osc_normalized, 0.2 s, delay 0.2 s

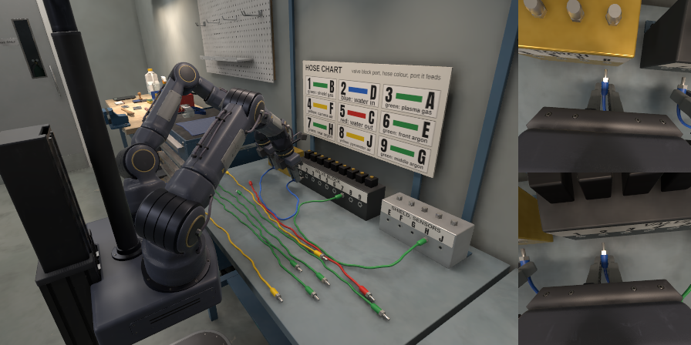R 607 127 56, 34 0 -94, 0 -100 0, 12. L 607 276 58, 34 0 -94, 0 -100 0, 12. Base. Camera -25 -769 575, 43 81 -41, 87 -49 -7

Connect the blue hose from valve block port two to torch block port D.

[-0.001, -0.005, -0.002, 0.000, 0.000, 0.000, 1.00, 0.000, 0.000, 0.000, 0.000, 0.000, 0.000, 1.00, 0.000, 0.000, 0.000]
